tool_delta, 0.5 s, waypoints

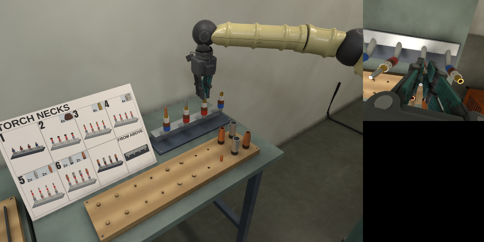R 74 491 881, 0 100 0, 90 0 45, 10. Camera 643, -1 58 81, 100 2 0

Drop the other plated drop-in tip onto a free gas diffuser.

R499500499500500499517
